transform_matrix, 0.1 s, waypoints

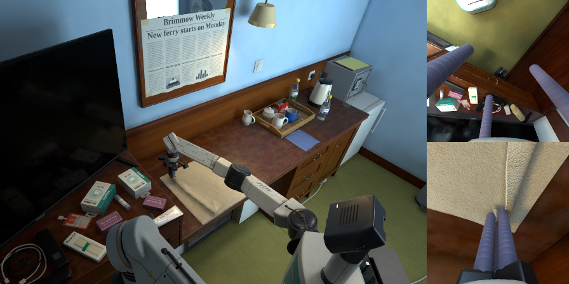R 666 -704 30, 1 -1 -100, -39 92 -1, 9. L 574 147 481, 0 0 -100, 0 100 0, 116. Camera 453 425 1205, 0 -78 -62, -99 -7 9
right matrix: -0.922 -0.387 0.007 0.666 -0.387 0.922 -0.006 -0.704 -0.004 -0.009 -1.000 0.030; gripper: 0.009
left matrix: -1.000 0.000 -0.001 0.574 0.000 1.000 0.002 0.147 0.001 0.002 -1.000 0.481; gripper: 0.116

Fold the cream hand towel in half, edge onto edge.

right matrix: -0.922 -0.387 0.021 0.674 -0.387 0.922 -0.016 -0.694 -0.013 -0.023 -1.000 0.034; gripper: 0.004
left matrix: -1.000 0.000 0.000 0.574 0.000 1.000 0.001 0.146 0.000 0.001 -1.000 0.481
